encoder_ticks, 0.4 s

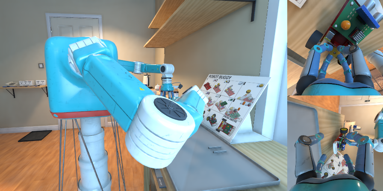R joints 25 61 -36 119 112 -47 -13, 366 -144 919, 3 90 -44, 72 28 64, 76, tips 0 -45 123, 45 0 123, 0 45 123, -45 0 123. L joints 77 38 -71 94 -96 85 -21, 464 101 897, -1 -5 -100, -2 -100 5, 19, tips 0 16 122, 17 0 122, 0 -16 122, -15 0 122. Torso joints 430. Base. Camera 63 -761 1111, 27 95 -17, 96 -27 -1
2329,2743,1644,3401,3326,1509,1901,76,0,-45,123,45,0,123,0,45,123,-45,0,123,2929,2475,1238,3114,961,3020,1813,19,0,16,122,17,0,122,0,-16,122,-15,0,122,430,0,0,2048

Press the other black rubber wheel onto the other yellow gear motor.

2330,2761,1625,3435,3281,1527,1946,77,0,-45,123,45,0,123,0,46,123,-45,0,123,2908,2472,1231,3113,941,3001,1869,4,-1,-8,105,-14,-10,100,-9,18,97,18,-8,96,430,0,0,2048
